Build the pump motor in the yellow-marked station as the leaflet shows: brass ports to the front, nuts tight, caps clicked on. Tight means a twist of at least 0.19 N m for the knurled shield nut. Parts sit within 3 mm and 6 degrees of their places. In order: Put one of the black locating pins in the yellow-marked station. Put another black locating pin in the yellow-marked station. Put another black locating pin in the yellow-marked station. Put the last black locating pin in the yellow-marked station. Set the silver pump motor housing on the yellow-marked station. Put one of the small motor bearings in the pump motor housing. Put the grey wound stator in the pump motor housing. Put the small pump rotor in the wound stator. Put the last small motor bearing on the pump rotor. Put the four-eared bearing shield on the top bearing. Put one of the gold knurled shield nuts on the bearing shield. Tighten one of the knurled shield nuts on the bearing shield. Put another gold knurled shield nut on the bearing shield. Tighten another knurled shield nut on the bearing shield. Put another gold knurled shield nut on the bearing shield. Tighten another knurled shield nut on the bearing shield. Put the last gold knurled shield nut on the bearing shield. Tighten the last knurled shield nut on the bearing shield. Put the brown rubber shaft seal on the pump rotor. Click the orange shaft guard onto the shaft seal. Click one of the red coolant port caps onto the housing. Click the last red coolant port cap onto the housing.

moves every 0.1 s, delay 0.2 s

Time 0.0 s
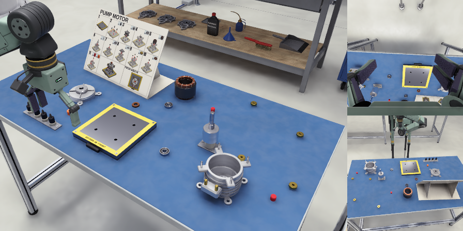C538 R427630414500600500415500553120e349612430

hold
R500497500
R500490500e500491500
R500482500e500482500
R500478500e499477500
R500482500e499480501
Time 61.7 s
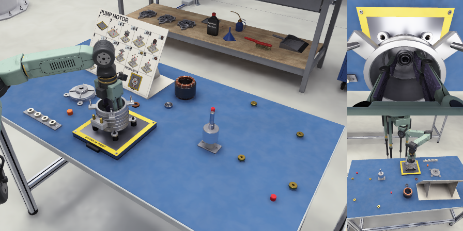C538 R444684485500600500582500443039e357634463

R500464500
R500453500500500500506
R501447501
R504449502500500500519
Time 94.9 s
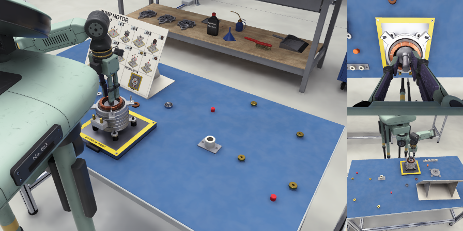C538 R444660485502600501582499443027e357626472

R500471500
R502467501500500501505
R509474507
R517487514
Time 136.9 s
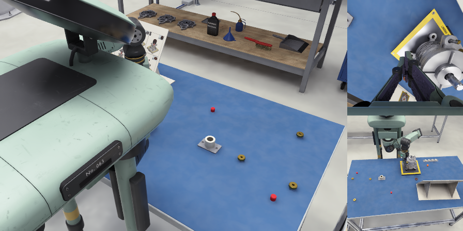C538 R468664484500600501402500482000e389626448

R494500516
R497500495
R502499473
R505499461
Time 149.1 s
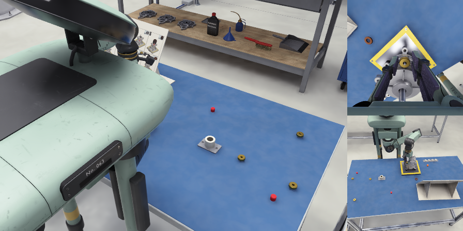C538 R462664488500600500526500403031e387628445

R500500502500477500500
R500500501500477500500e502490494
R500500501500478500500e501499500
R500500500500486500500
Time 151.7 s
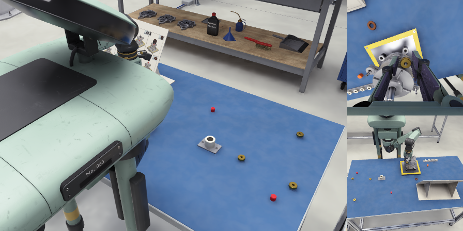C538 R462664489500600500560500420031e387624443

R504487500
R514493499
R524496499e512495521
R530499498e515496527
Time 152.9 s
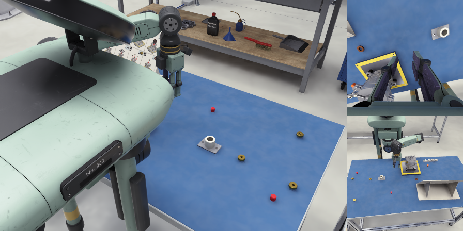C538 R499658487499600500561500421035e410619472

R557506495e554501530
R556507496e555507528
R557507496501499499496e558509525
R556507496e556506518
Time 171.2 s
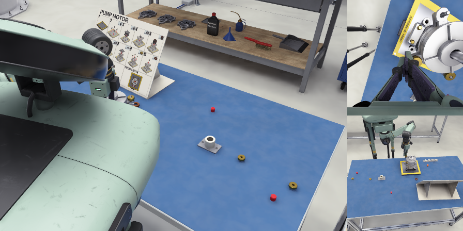C538 R448664461500600500517500599000e377622409

R474500508
R461500509
R464500508
R478500503
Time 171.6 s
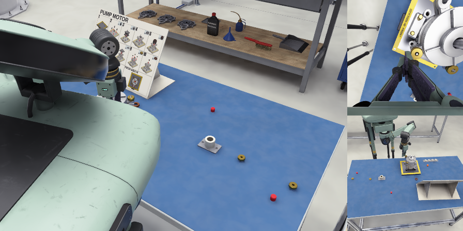C538 R449664462500600500517500599000e377622410

R503500498
R525500494
R537500493e513490521
R535500495e514491522
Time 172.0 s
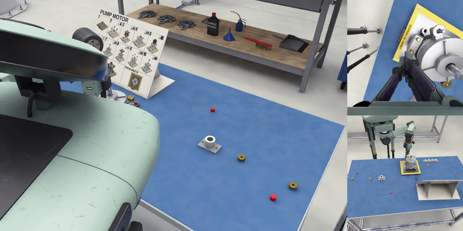C538 R440664463500600500516500599000e374625405

R518500499e507496511
R496500504
R474500507
R461500509
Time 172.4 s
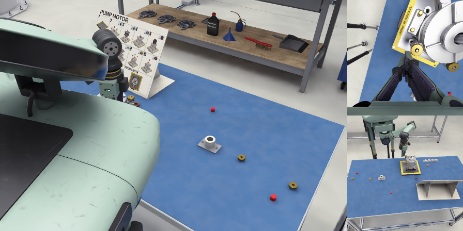C538 R453664461499600500517500599000e379621412

R464500508
R479500503
R503500498
R524500494
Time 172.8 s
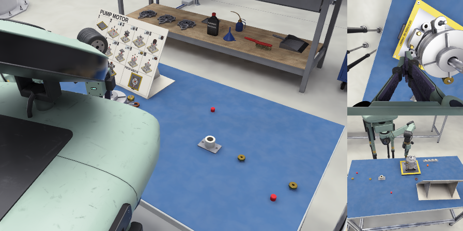C538 R441664463500600500517500599000e375625406

R536500493
R535500495
R518500499
R495500504e498505501
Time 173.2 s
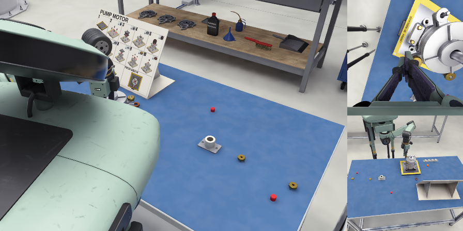C538 R448664461500600500517500599000e377622409

R474500508e488513490
R462500509e484516482
R465500508
R479500503
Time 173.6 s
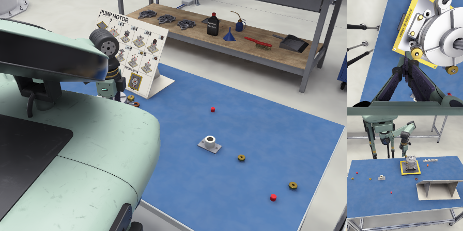C538 R449664462500600500517500599000e377622410

R503500498
R524500494
R536500493
R534500495
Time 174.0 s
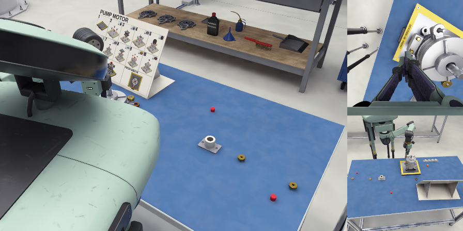C538 R441664463500600500517500599000e374625406

R517500499
R496500504
R474500508
R462500509
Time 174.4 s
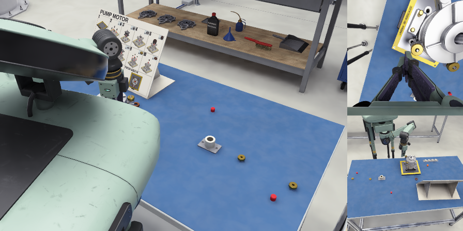C538 R453664461499600500517500599000e379620412

R465500508
R478500503
R503500498e500501501
R524500494e507495513
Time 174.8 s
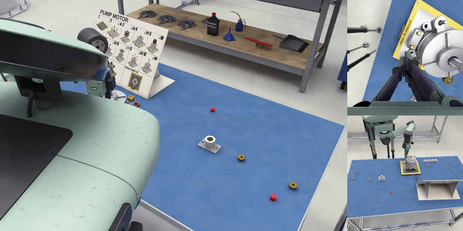C538 R441664463500600499517500599000e375624406

R536500493
R534500495
R517500499
R496500504
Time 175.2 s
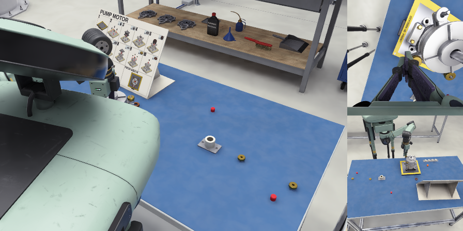C538 R448664461500600500517500599000e377622409

R474500508
R462500510
R465500508
R478500504
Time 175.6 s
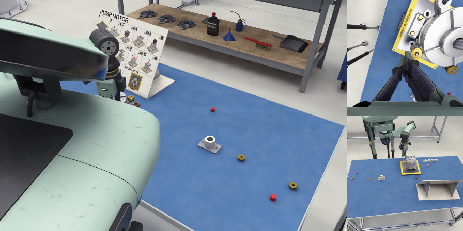C538 R449664462500600500517500599000e377622410

R503500498
R524500494e507494511
R537500493e513490520
R534500495
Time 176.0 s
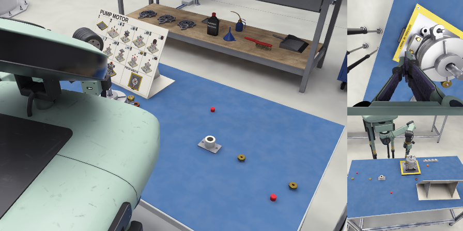C538 R440664463500600500516500599000e374624405

R517500499
R495500504
R474500508
R462500509
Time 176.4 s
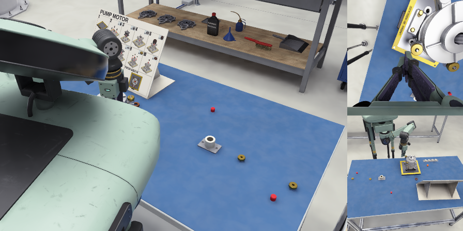C538 R453664461499600500517500599000e379620412

R465500507
R479500503
R503500498
R525500494
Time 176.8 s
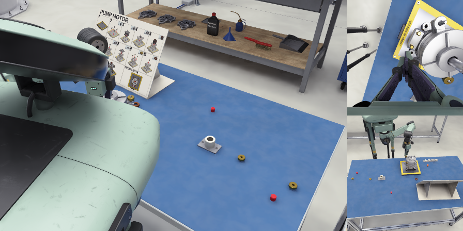C538 R441664463500600499517500599000e375624406

R537500493e513490520
R534500495
R518500499
R496500504
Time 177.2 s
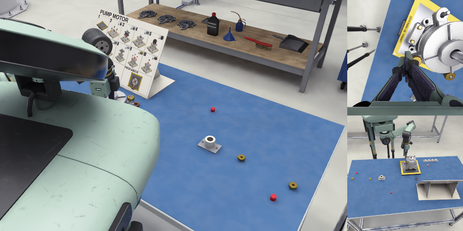C538 R448664461500600500517500599000e377622409

R474500507
R460500509
R462501507
R478501503
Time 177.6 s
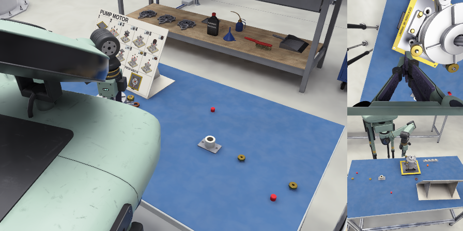C538 R450664462500600500517500599000e378622410

R504500497
R524500494
R531500493
R527500494e509494515
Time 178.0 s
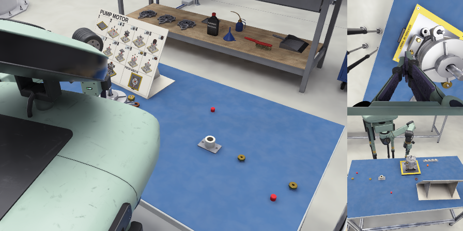C538 R441664463500600500516500599000e374624405

R516500496
hold
hold
hold
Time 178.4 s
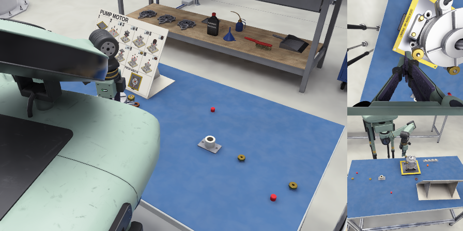C538 R451664460500600500517500599000e378621411

hold
hold
hold
hold
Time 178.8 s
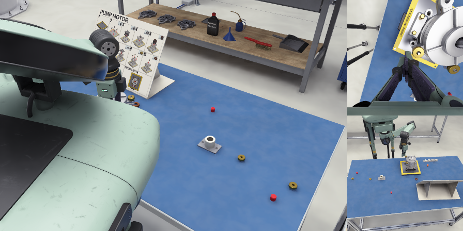C538 R451664460500600500517500599000e378621411

R500500502
R501500503
R501500503
R500500503
R497500502
R496500502
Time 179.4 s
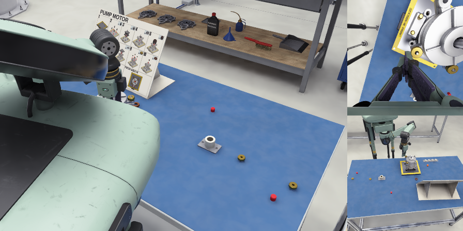C538 R451664461500600500516500599000e378621411

R494500503
R494500503
R493500503
R494500503
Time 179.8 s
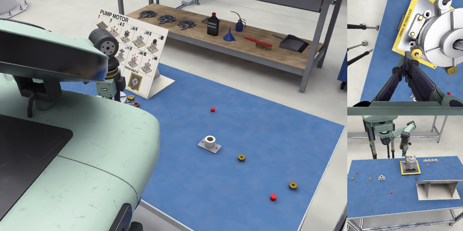C538 R450664462500600500517500599000e378622411

hold
R498500502
hold
hold
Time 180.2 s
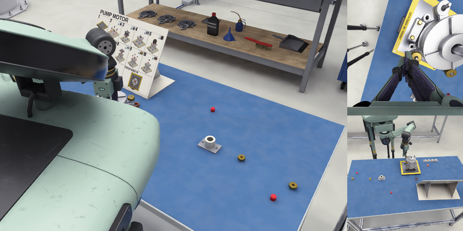C538 R449664462500600500517500599000e377622410

R498500499
R498499497
R499493496
R500486498500501500500
R500484500500503500500
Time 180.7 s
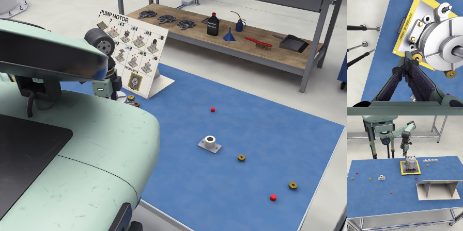C538 R448664461500600500516500599000e377622409

R500487502500507500514
R500493504500518500510
R500497505500529500517
R499500505500537500500e500510510
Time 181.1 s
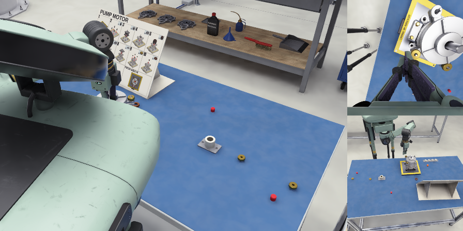C538 R448658461500600500524500597000e378620409

R499501506500542500514e500508508
R499501505500543500500e501501503
R500501505500544500509e501501503
R500500505501541500500e502496500
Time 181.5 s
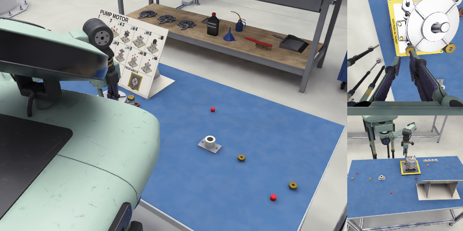C538 R448658464500600500571500571023e378625413

R500499506501537500509e502501504
R499499505500529500500e501505506
R500501504500519500500e501500502
R500504502500510500500e500495496
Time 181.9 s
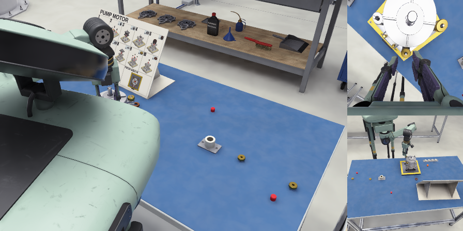C538 R447658466500600500597500522035e378624414

R500508500e499494493
R499513500
R499516500
R500511500
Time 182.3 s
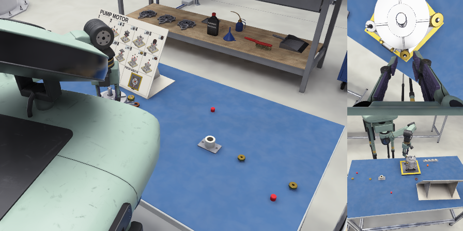C538 R447660466500600500600500509035e378624414

hold
hold
hold
hold
R500500500500500500477
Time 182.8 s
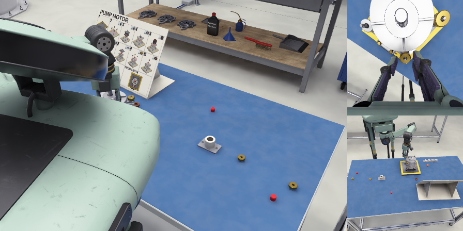C538 R447664466500600500600500510035e378625414

hold
R501500501
hold
hold
hold
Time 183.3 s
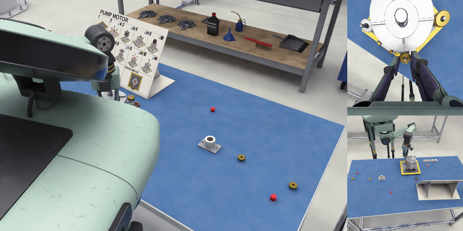C538 R447664467500600500600500510024e378625414

R500500500501505500500
R500500500501513500500
R499500500500519500500
R499500501500521500500e499507504
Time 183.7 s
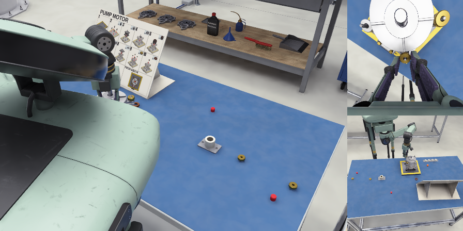C538 R447664467500600500600500508024e378625414

R499500501500517500500e500500500
R500500500500509500500
hold
hold
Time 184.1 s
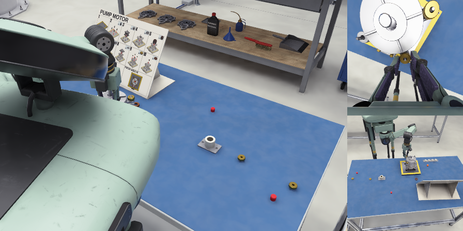C538 R447664467500600500598500482024e377628415

hold
hold
R500500499
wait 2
R500500499500508500500
R500500499500514500500e500499499
R500500499500512500500
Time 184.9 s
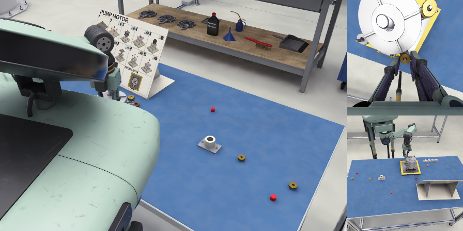C538 R447664467500600500598500479024e377627415

R500500500
hold
hold
R501500500500500500515
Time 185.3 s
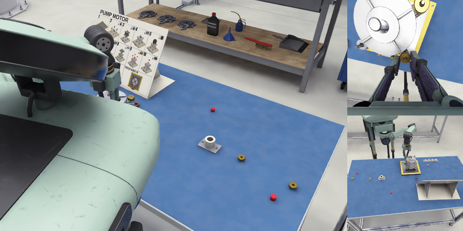C538 R447664467500600500594500467023e377627414

R501500500500500500508
hold
hold
R500500500500496500500
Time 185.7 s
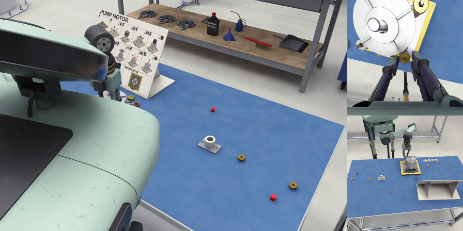C538 R447664467500600500594500467031e377627414

R500500500500488500500
R500500500500482500500
R501500499500480500500
R501500499500480500500
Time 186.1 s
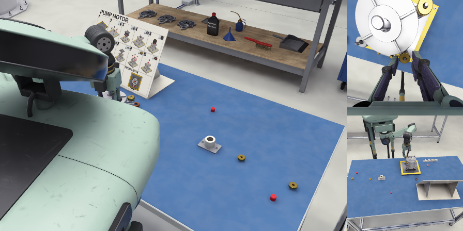C538 R447664467500600500597500477031e377626414

R501499500500480500500
R501499500500484500500
hold
hold
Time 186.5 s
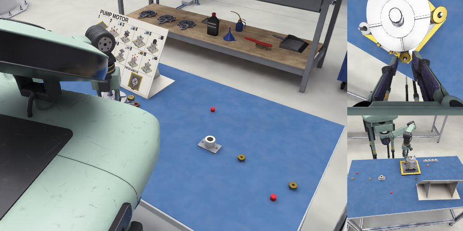C538 R447664466500600500600500505031e378622411

R500501500500500499500
R500500500500500499481
R500500500500500500500
hold
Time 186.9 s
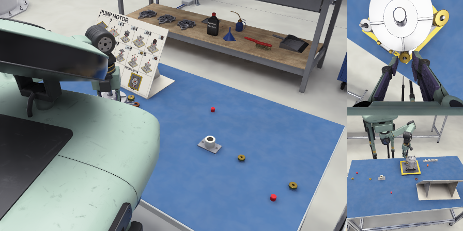C538 R448664466500600500600500509031e378621411

hold
hold
hold
R500500500500503500500
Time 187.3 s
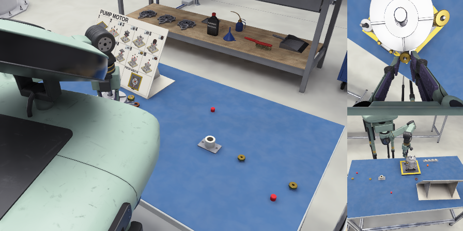C538 R447664466500600500600500509024e378620411

R500500500500509500500
R500500500500510500500
R500500501500507500500
hold
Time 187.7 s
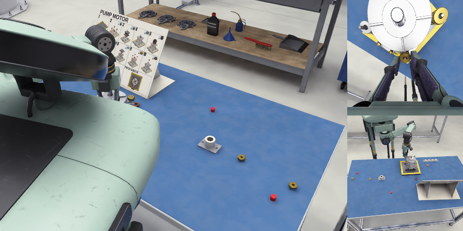C538 R447664466500600500600500502024e378621411

hold
R500500500
R501500500500500500515
R501500500500500500507
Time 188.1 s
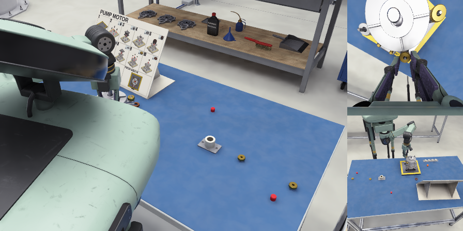C538 R447664466500600500600500499024e378622412

R500500500
hold
hold
hold
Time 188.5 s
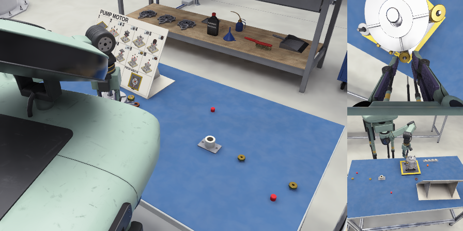C538 R447664466500600500600500499031e378622412

R500491500
R501483500
R505480499
R510483498e505497508
R519490497e508498514
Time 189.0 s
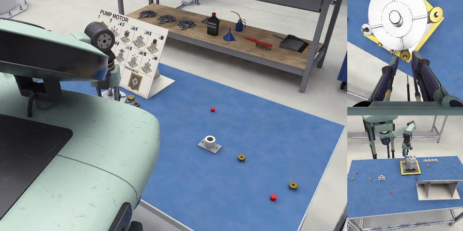C538 R447660466500600500600500499031e379620412

R528497496500500500504e511501521
R533501495e514498522
R535503495
R543506494500500499497
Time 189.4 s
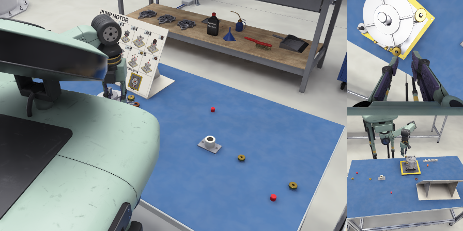C538 R455656465500600500600500499031e382619417

R551509492e528494530
R555511492e533498535
R555513492e536507541
R554514492500499500500e539506538
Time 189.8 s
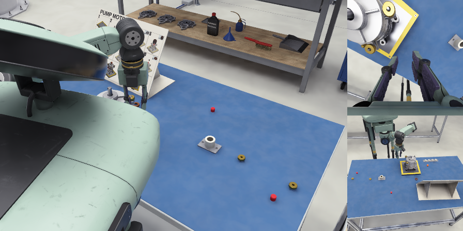C538 R472658463500600500600500499031e391616427

R555516491e543510538
R555517492e545512535
R555517492500500499503e546508530
R555517492e547501523
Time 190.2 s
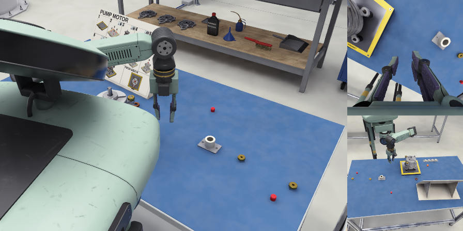C538 R495664459499600500600501500031e408618443

R554518492e549506521
R554519492e550510519
R553520493e550508515
R553519493e550507511
